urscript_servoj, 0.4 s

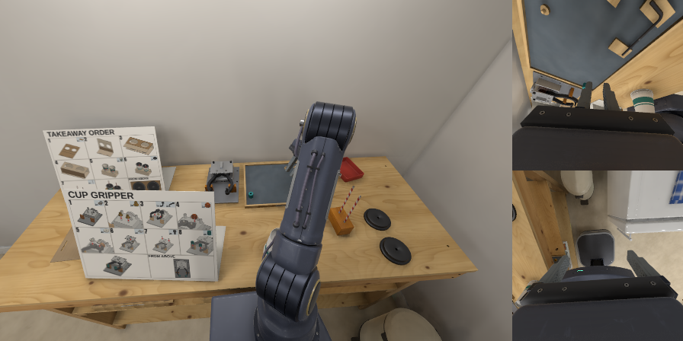R joints -39 18 -3 97 -16 78 41, 374 -49 254, 0 0 -100, 0 -100 0, 110. L joints 48 27 -19 74 -20 85 -33, 179 623 123, -47 -17 -86, 41 -91 -5, 20. Torso joints 529. Base. Head 84 45. Camera -19 83 685, 7 70 -71, 99 -11 0
servoj([-0.6759, 0.3158, -0.0524, 1.6885, -0.2722, 1.3563, 0.7121]) # right
rq_move(0) # right
servoj([0.8374, 0.4705, -0.3402, 1.2952, -0.3565, 1.4819, -0.5742]) # left
rq_move(208) # left
set_torso([0.529])
set_base([0.000, 0.000, 0.0000])
set_head([1.4644, 0.7837])

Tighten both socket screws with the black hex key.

servoj([0.6697, 0.5669, -0.3088, 1.3316, -0.5140, 1.5165, -0.5678]) # left
set_base([0.000, 0.000, -0.0003])
